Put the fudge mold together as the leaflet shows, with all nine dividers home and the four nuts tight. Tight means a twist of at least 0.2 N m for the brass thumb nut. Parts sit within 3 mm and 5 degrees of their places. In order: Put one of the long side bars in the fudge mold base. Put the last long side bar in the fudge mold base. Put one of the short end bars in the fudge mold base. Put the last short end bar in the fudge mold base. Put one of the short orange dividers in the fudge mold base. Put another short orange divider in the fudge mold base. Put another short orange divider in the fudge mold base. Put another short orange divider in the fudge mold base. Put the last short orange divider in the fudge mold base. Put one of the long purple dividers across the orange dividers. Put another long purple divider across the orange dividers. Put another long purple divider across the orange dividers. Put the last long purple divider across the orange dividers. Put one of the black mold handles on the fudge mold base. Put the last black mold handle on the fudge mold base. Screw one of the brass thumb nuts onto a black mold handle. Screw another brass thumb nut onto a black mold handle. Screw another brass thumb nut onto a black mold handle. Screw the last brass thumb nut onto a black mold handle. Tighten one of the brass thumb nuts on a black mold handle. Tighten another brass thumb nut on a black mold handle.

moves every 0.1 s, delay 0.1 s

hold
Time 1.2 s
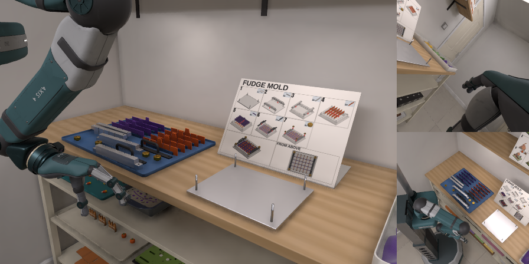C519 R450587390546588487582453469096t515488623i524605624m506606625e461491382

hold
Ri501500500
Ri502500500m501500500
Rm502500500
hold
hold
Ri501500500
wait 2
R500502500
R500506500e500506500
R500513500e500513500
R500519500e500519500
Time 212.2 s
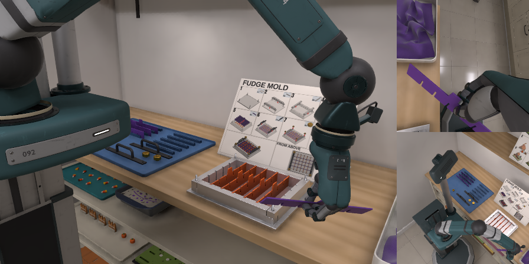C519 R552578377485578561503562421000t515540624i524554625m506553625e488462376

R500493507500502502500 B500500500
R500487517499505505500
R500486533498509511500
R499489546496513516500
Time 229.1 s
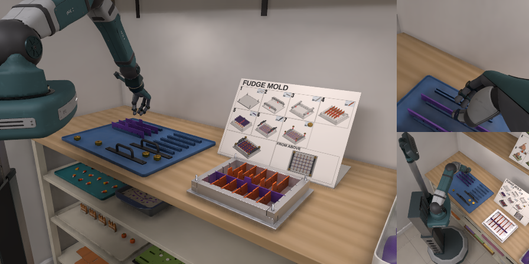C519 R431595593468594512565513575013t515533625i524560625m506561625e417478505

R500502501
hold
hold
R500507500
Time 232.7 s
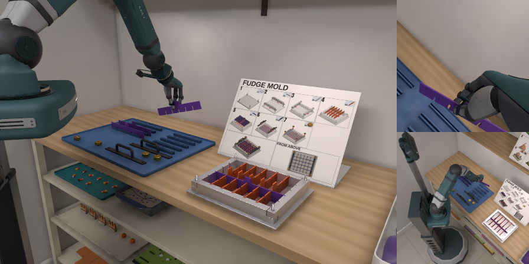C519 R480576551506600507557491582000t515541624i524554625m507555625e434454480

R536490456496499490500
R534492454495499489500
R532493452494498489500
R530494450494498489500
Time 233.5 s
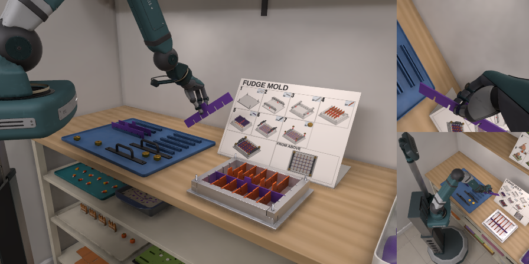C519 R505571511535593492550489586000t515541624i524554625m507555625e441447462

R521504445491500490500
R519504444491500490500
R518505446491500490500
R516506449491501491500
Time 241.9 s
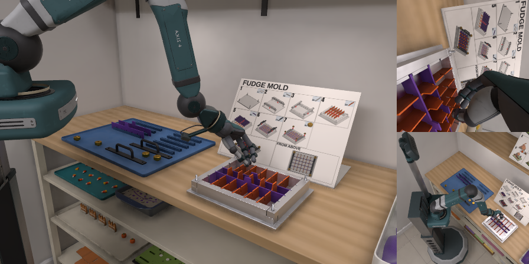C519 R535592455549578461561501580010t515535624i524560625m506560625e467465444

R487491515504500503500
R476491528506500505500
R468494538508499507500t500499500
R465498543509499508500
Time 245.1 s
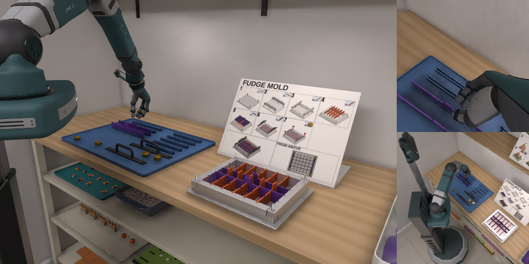C519 R432593580466594491562530573013t515533624i524561625m506561625e418473502

hold
R500507499
R500514499
R501517500
R501516500
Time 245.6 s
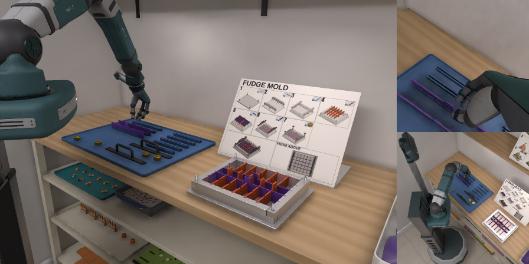C519 R431597580466594491562530573013t515533624i524561625m506561625e418476503

R501515499
R500515499
R500514500
R500513500t500504500i500495500m500495500
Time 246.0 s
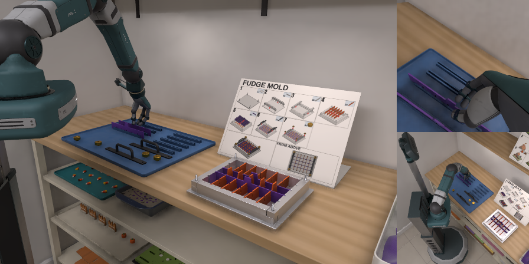C519 R432603580466594491562530573013t515533624i524561625m506561625e419481505

R501508500
R501503500t500504500i500495500m500495500
Rt500504500i500495500m500500499
R500499499t500504500i500495500
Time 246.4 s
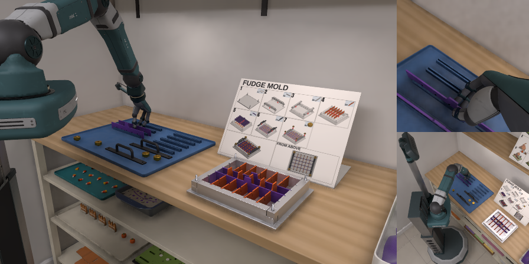C519 R432606580466594491562529573005t515537624i524556625m506557626e419483506

Rt500504500i500495500
Rt500500499i499499500m500499500
Rt500505498i499497498m500497499
Rt501510496i498495497m500495498
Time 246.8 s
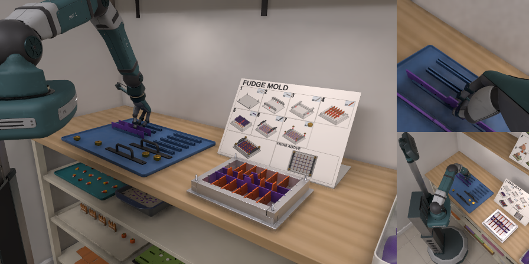C519 R432606580466594491562530573003t515538624i524554626m506558625e419482506

R500499499t501513495i498494497m500494497
R499494499t501511496
R499487499i498493498
R500478500t501509497i499492497m499497499
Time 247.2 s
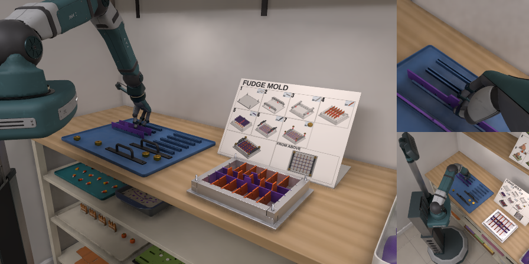C519 R432605580466594491562530573000t515541623i523555625m507555624e419481505

R500473501
R500468501
R500467501
R500477501
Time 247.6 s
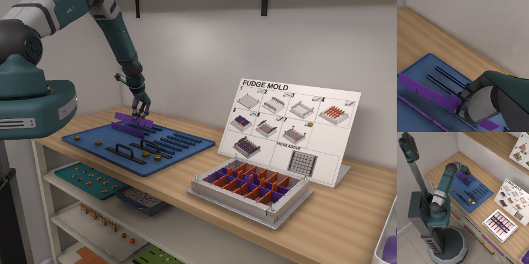C519 R432593580466594491562529573000t515541623i524553625m506556624e418472501

hold
hold
hold
R501492497500498499500
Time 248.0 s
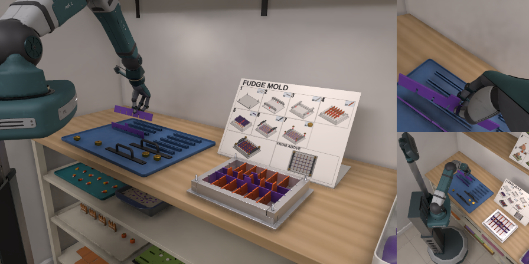C519 R432589581466594491562530573000t515541623i524553625m506556624e418471501

R503485494502495497500
R506482488505489493500
R509485483506483489500
R510488480507481486500
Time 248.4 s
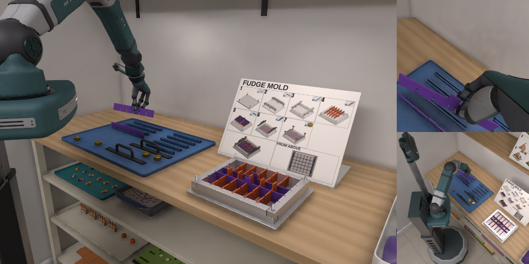C519 R434584577474596492555522581000t515541623i524553625m506556624e418463496

R510490479507481485500
R509491479506481484500
R508493481505482484500
R507495485504486487500
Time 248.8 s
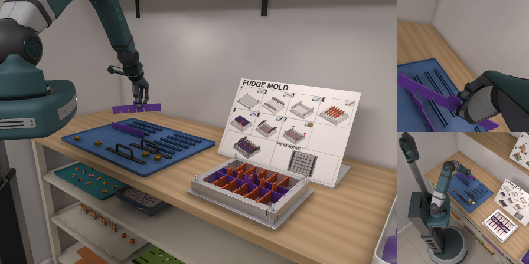C519 R439580569498600497533503594000t515541623i524553625m506556624e418456490

R505497489503491491500
R503498494502496495500
hold
R500500500499500500500
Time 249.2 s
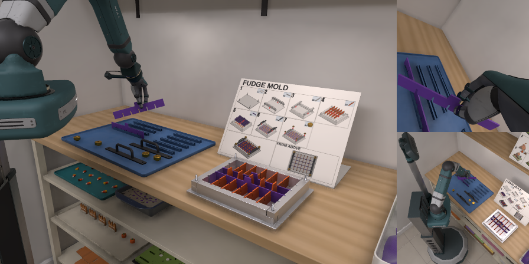C519 R441579565509600502522496598000t515541623i524553625m506556624e418454488

hold
hold
Rm500495498 B499500499
B491500489
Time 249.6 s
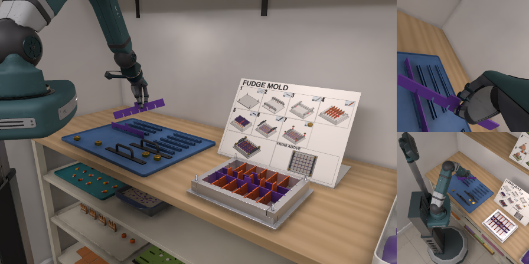C519 R441579565509600501522497598000t515541623i524553625m506556624e418454488

B476501473
R500499498 B461501461
B453501458
B453501456
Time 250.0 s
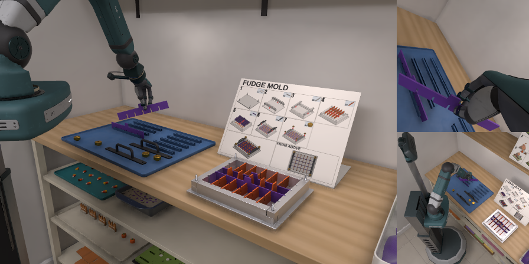C519 R445579557509600500532497595000t515541623i524553625m506556624e412454482

B461500462
B475499477
B491499492
R500501501 B502499491
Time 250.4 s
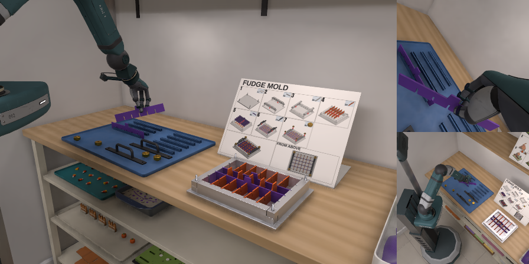C519 R443578548509600499542497591000t515541623i524553625m506555624e405454478

B508499477
R502500499 B510498459
B512498447
B515498438
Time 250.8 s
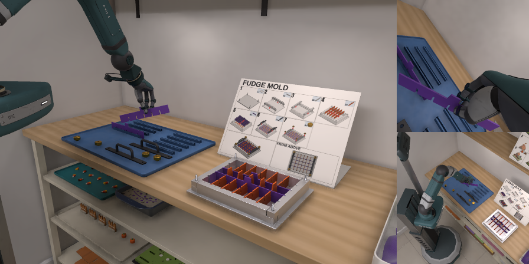C519 R455579542509600498548497588000t515541623i524553625m506555624e413454473

R500500500 B517498431
B519497424
R501500499 B520497421
B520497422
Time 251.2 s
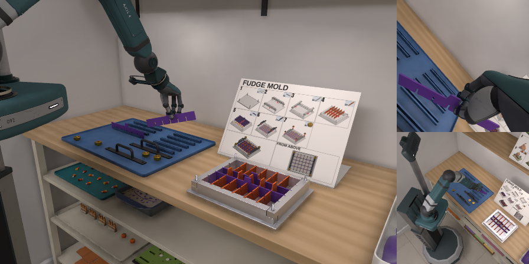C519 R485579518509600496565497576000t515541623i524553625m506555624e430454459

B519497424
B518497428
B517498435
B515498445
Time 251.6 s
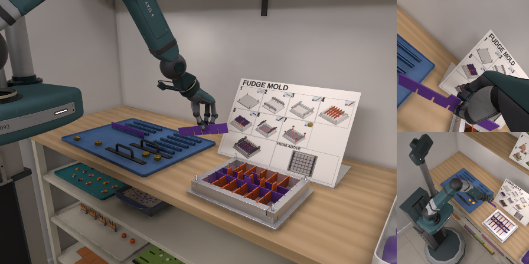C519 R510579487508600495580497560000t515541623i524553625m506555624e443454442

R499499500 B512498455
R499499501 B508498467
B505499480
R499500501500500499500
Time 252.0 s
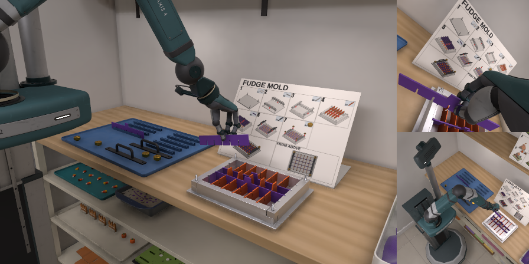C519 R521579468507600494587497550000t515541623i524553625m506555624e448454433

R499500501
hold
hold
hold
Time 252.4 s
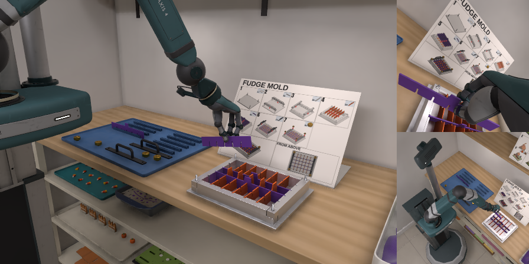C519 R521579467508600494587496550000t515541623i524553625m506555624e448454433

R498494496498497497500 B500500500
R495488492496494494500
R492485486493489489500t502508497
R488486480490485485500
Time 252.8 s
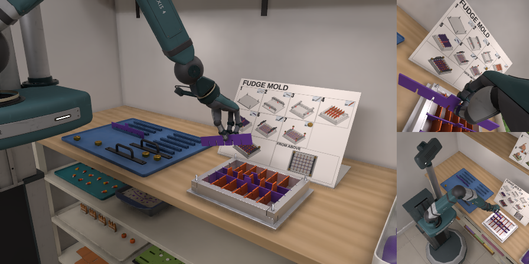C519 R520576465514599491583493555000t515541623i524553625m506555624e446451431

R487488477487484482500
R488490477486485482500
R489492477485486482500
R489495478486487483500
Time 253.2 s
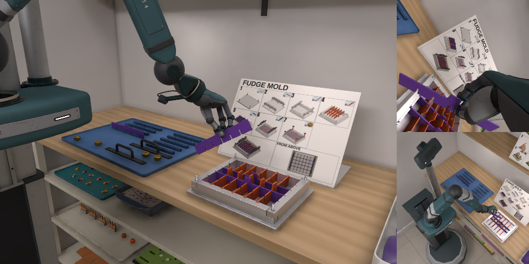C519 R516570455541589480566486574000t515540623i524553625m506555624e442446428

R493500485489491488500
R497505491494496493500
R500506496
hold
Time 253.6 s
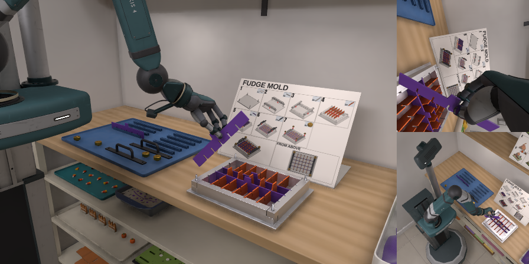C519 R514570450557578475555487582000t515540623i524553625m506555624e443448427

hold
hold
R500508502499499500500
R501516503498498499500
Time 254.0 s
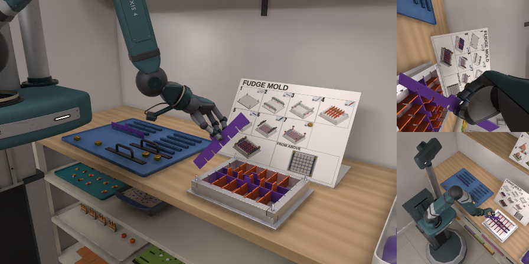C519 R514571450557578474555487582000t515540623i524553625m506555624e444449428

R504517500499499499500
R508514496500501500500
R510512492500502500500
R511511491500503500500
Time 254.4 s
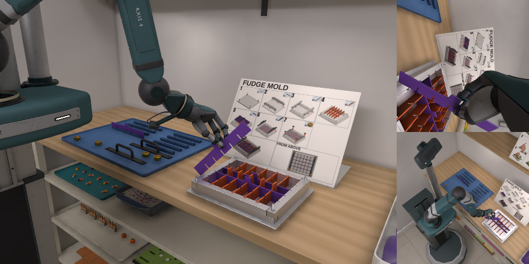C519 R516578449558577473555488583000t515540623i524553625m506555624e450454429

R511511491
R511511491500503500500
R511512490
R511512490500503499500
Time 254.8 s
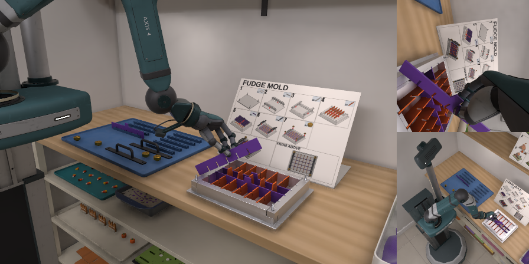C519 R521582445556577471558488580000t515540623i524552625m506555624e454459428

R510512490
R509512490500502500500
R508513490500502500500
R508513491500502500500
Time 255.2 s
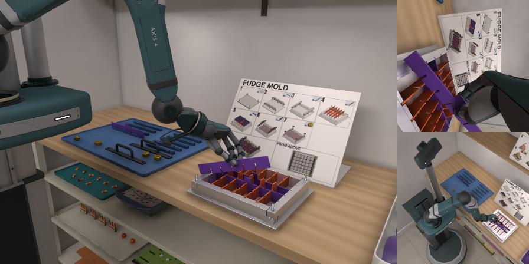C519 R525588441555577469561488578000t515540623i524552625m506555624e459464426

R507515492500502500500
R506514493m500495497
R504515494500501500500
R504513495
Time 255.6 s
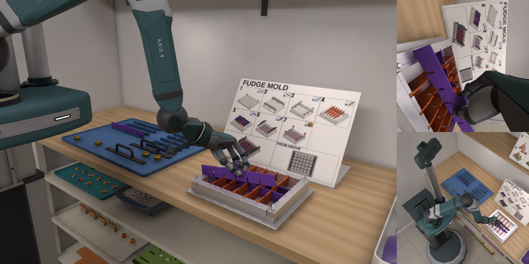C519 R528594438555577468563488577000t515540623i524552625m506555624e462469426

R502508497
R501502499500500500500
R502497499501501501500
R503494498501502504500
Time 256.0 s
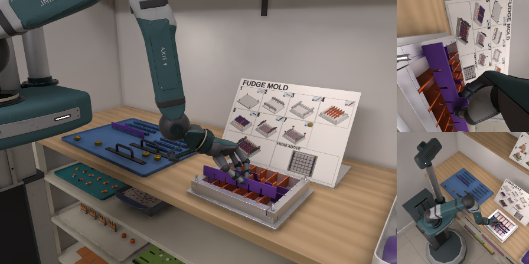C519 R529597438554578467564488576000t515540623i524552624m506555624e463471425

R505495496502503507500
R506498495502504508500
R505500496502503505500
hold
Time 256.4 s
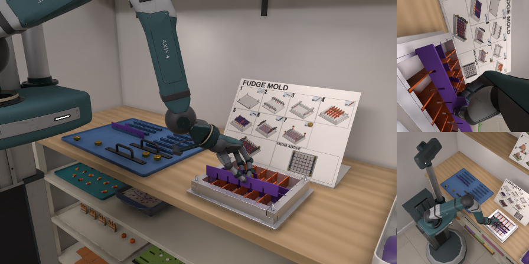C519 R531595436545583467568492573000t515539623i524552625m506554623e462468424

R500500500500500501500
hold
R500500500500500500500
hold
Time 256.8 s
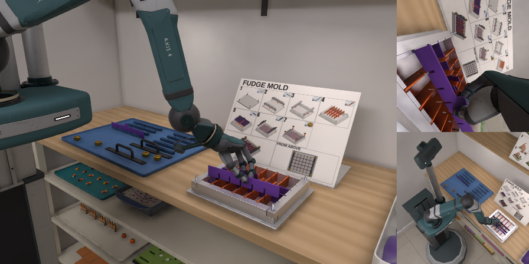C519 R531595436544583467568493573000t515539623i524552625m506554623e462468424

R500500500500500501500
R501500500499500502500
R502500500498499504500
R502500500498499506500
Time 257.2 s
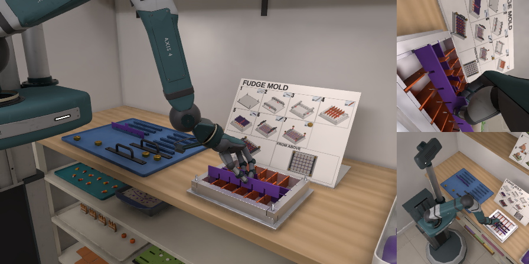C519 R531596436542584466568495573000t515539623i524552625m506554623e462468424

R502500501498499505500
R501500501499500504500
hold
hold
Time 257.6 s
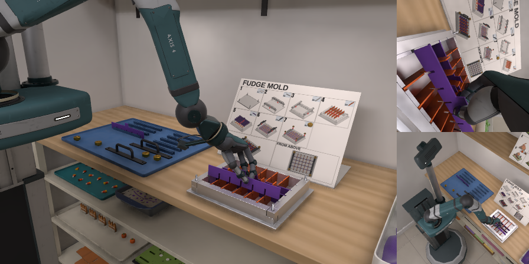C519 R532596436537586465568501573000t515539623i524552625m506554623e462467424

hold
R500502500499499500500
R499505500
R499507500
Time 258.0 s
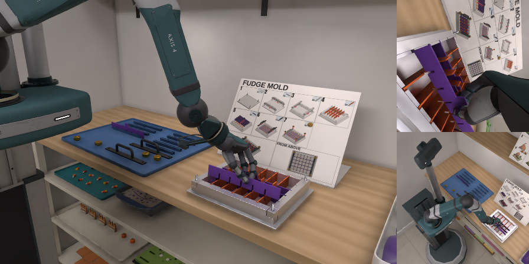C519 R532597436537586464567502574000t515539623i524552625m506554623e462468424

R500506500500500501500
R500503500
R500501500
hold
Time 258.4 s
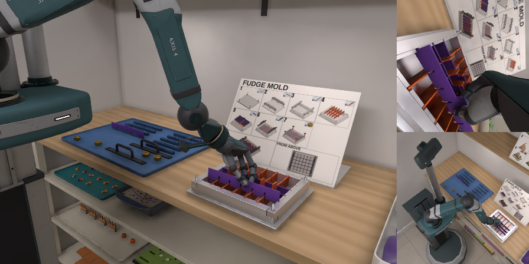C519 R531599436536586464567502574000t515539623i524552625m506554623e463469424

hold
R499503500501501500500
R499506499502502499500t501510497i498495498m500497499
R500506499502502499500
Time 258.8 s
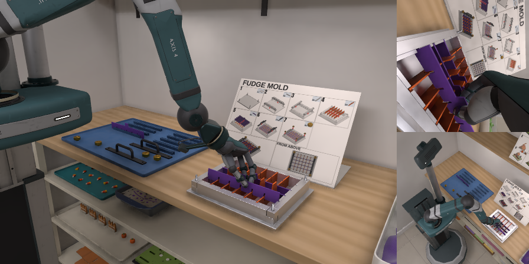C519 R531600436536586465569501573000t515539623i524552625m506554623e463470424

R500504499
R500502499501501500500
hold
hold
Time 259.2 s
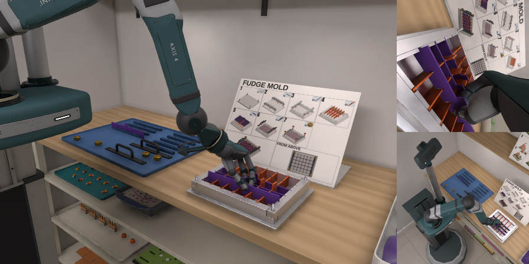C519 R531601436536587466570500572000t515540624i523552625m507554624e464471424

hold
Rt501505498i500497499m500498499
Rt500499500i500499500m500499500
Rt500498500i500502500m500502500
Rt500496500i500504500m500505500
Ri500504500
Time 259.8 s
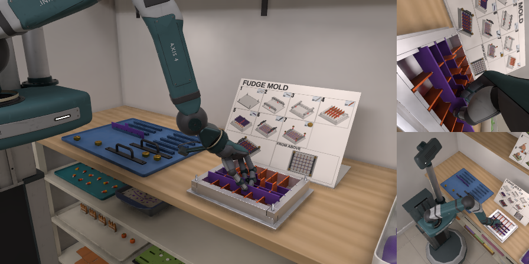C519 R531601436536587466570500572003t515537624i523554625m507556624e464471424

Ri500504500m500502500
Rt500498500i500504500m500501501
Rm500501501
Rt500498500i500503500m500502501
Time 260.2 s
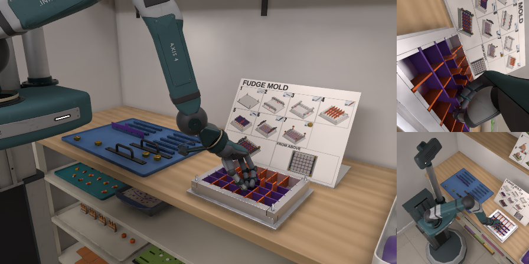C519 R531601436536587466570500572010t515534624i523559625m507559624e464471424

Ri500502501
R500496500t500499501
R500491500
R499484499
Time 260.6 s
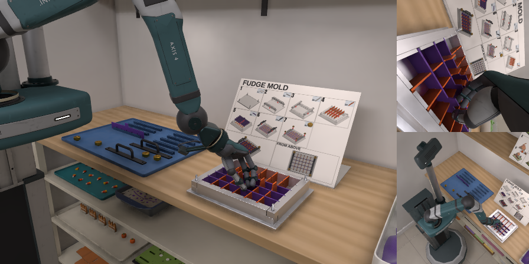C519 R532599436536587466570499572013t515533624i524561626m507561625e463470424

R499478499
R500479499
R500489500
hold
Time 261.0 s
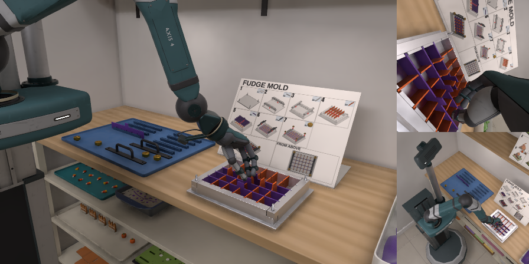C519 R531592436536587466570500572013t515533625i523561626m507561625e460464423

R500500500
hold
R498495503501500500500
R496488509502501501500
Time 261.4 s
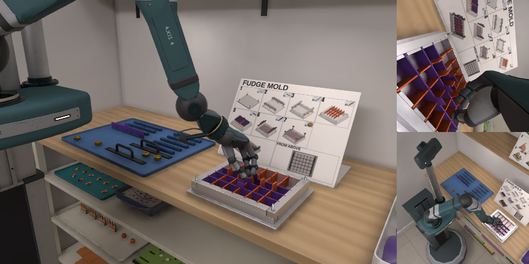C519 R531592436536587466570499572013t515533625i523561626m507561625e459464423

R491485521505501504500
R484486536508502506500
R481489546510503508500
R481491550510504509500
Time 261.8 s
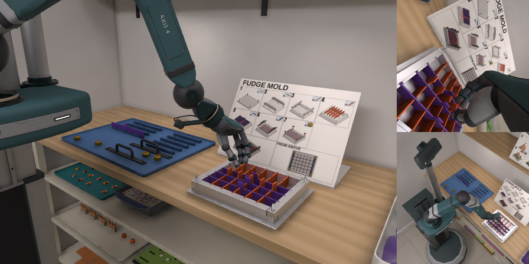C519 R525586450528592474572498570013t515533625i523561626m507561625e454458428

R481493552510504510500
R479495554510504510500
R478496554509504510500
R477496554508504511500
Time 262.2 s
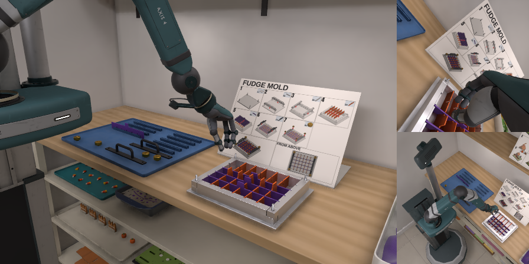C519 R516584471513598486576499565013t515533625i523561626m507561625e449457437

R478495553508505511500
R478496552507505510500
R478497552506505510500
R478496554506506511500
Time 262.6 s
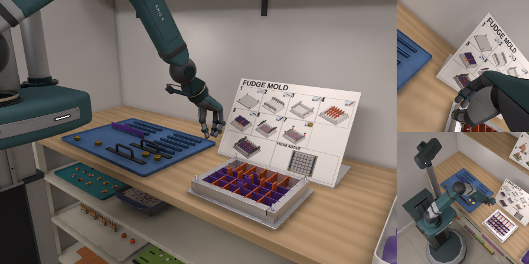C519 R507583493497600495580505559013t515533625i523561626m507561625e445458445

R477495555505507511500
R477495554505507510500
R476496553504507510500
R476497553503507510500
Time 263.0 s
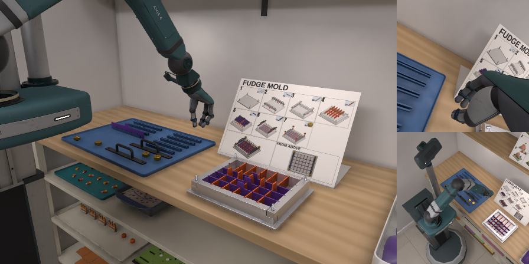C519 R497581515482598503584514552013t515533625i523561626m507561625e441461454

R477497552503507510500
R477497551502508510500
R479497545502508509500
R484497535501506506500
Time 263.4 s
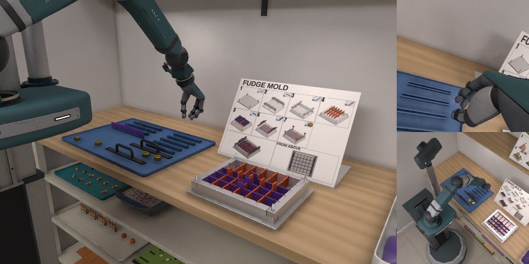C519 R488580536468595508587525543013t515533625i523561626m507561625e437467464

R490498522501504504500
R495499510
hold
hold
